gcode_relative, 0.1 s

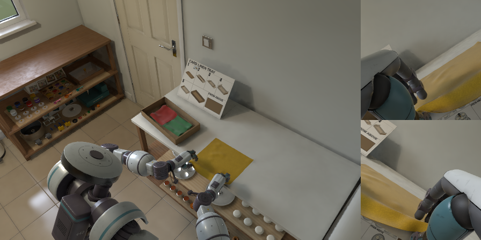R 719 -235 820, 58 6 -81, 81 9 59, 24, tips 21 35 153, 30 79 155, 6 81 154. L 711 -5 819, 59 -2 -81, -81 2 -59, 25, tips 22 -35 154, 30 -80 155, 6 -80 155. Base. Camera -57 -802 2293, 47 53 -71, 71 -70 -6

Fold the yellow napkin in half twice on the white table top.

T1 G91 G1 X-1.2 Y-0.8 Z0.2 A0.0 B0.0 C0.0 S15.5
T1 M100 (thumb) 0.2 1.9 0.0
T1 M100 (index) 0.0 -1.5 0.0
T1 M100 (middle) 0.0 -3.8 0.1
T2 G91 G1 X-1.2 Y0.1 Z1.2 A0.0 B0.0 C0.0 S16.1
T2 M100 (thumb) 0.0 -1.0 0.0
T2 M100 (index) 0.0 1.6 0.0
T2 M100 (middle) -0.1 1.6 0.0
